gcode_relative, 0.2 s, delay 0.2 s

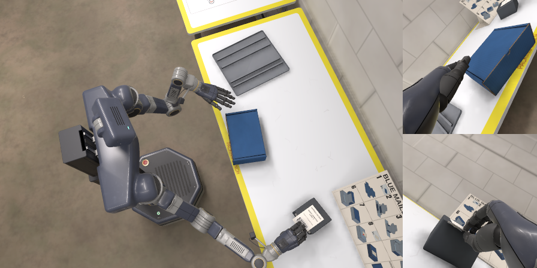R 635 -525 878, 81 28 -52, 50 17 85, 0, tips 15 43 123, 21 57 125, 4 58 125, -13 55 122, -27 54 109. L 466 138 929, 19 -13 -97, -80 56 -23, 26, tips 56 -104 74, 26 -140 101, 4 -150 106, -17 -145 97, -40 -121 88. Base. Camera 351 -514 2353, 0 34 -94, 95 -30 -10

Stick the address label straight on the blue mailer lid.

T1 G91 G1 X-7.7 Y-2.1 Z7.0
T1 M100 (little) -0.1 -1.1 0.0
T2 G91 G1 X0.4 Y0.1 Z-0.2 A0.0 B0.0 C0.0 S26.4
M100 (base) -0.1 -0.1 0.1
